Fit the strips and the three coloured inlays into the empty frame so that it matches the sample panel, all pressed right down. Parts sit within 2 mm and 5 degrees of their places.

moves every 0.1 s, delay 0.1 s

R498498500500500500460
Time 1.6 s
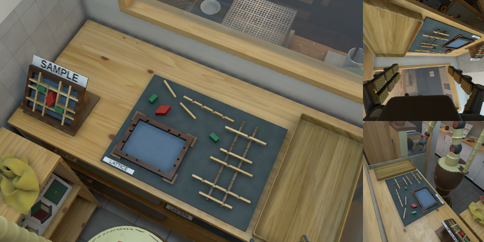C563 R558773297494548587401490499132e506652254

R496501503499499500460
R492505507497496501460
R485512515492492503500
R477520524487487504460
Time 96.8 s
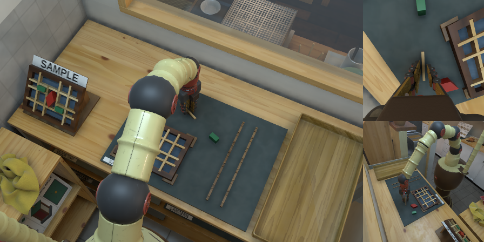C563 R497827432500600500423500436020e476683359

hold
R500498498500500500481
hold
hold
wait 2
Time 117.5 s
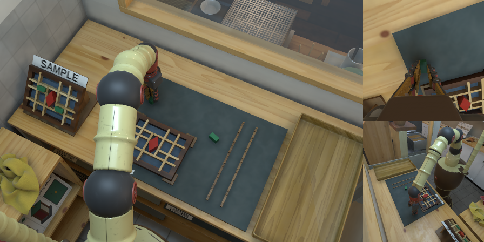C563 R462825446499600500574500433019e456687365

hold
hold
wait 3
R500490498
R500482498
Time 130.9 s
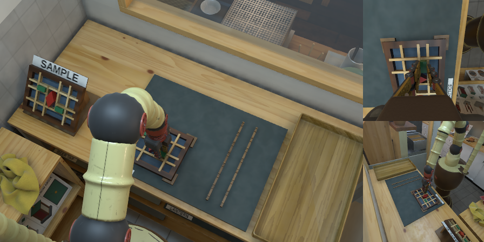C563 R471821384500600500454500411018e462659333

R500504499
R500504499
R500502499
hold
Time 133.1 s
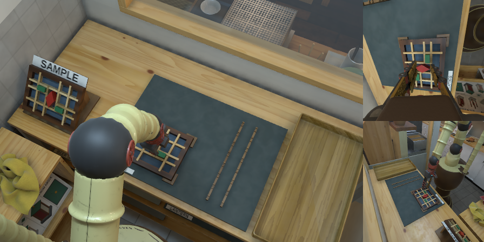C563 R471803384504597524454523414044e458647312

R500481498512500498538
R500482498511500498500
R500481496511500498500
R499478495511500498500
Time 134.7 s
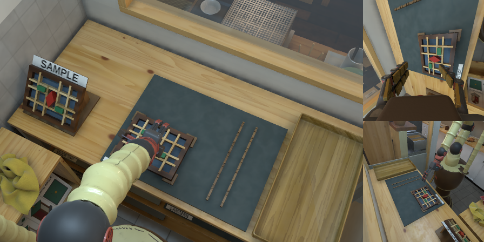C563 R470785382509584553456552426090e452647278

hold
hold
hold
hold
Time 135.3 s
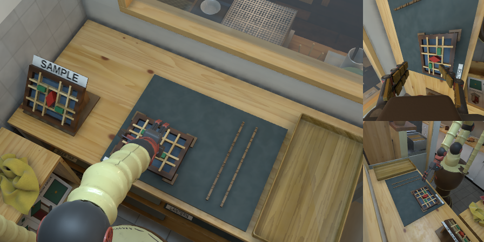C563 R470785382509584553456552426090e452647278

done
